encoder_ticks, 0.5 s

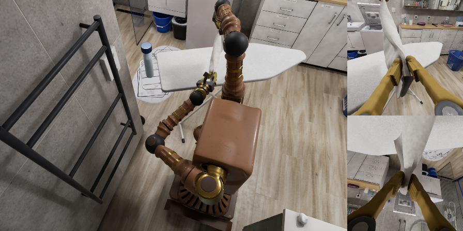R joints 172 -6 -68 103 -3 -50 -154, 207 -624 1250, 0 -53 -85, 100 1 -1, 5. L joints 78 -19 101 104 40 31 58, 168 -358 1136, -19 -98 -12, -94 14 31, 5. Torso joints 369. Camera 104 487 2017, 18 -50 -85, -94 -33 0
4004,1985,1270,3218,2011,1482,291,5,2938,1832,3192,3234,2504,2400,2705,5,369

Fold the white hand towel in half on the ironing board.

3964,2017,1317,3302,2024,1622,327,7,2850,1863,3124,3203,2450,2347,2676,6,369
